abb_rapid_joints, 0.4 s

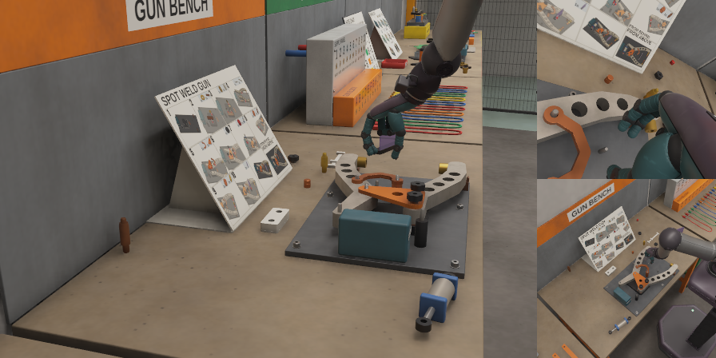R joints -46 63 -31 119 12 -19 47, 477 64 111, -1 -1 -100, 92 -39 0, 41, tips 15 19 124, 24 75 125, 7 75 126, -10 40 66, -21 39 59. Torso joints 904. Base. Camera 293 1368 487, 31 -90 -32, -95 -32 -1
MoveAbsJ [-46.4,62.8,-31.0,119.3,11.8,-19.2,46.8], vmax, fine, tool0;
g_MoveTo 40.9;
Set_thumb [15.0,19.1,124.5];
Set_index [24.0,74.8,125.4];
Set_middle [6.5,75.0,125.6];
Set_ring [-9.8,40.4,65.7];
Set_little [-21.0,39.4,59.2];
Set_torso [904.5];
Set_base [0.0,0.0,0.0];

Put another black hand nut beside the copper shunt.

MoveAbsJ [-17.8,62.7,-25.4,114.4,-24.7,-35.0,39.8], vmax, fine, tool0;
Set_thumb [14.4,19.3,124.5];
Set_index [24.0,74.9,125.4];
Set_middle [6.5,75.1,125.6];
Set_ring [-9.8,40.5,65.4];
Set_little [-21.6,39.5,58.4];
Set_torso [906.1];
Set_base [-0.1,-0.1,0.0];
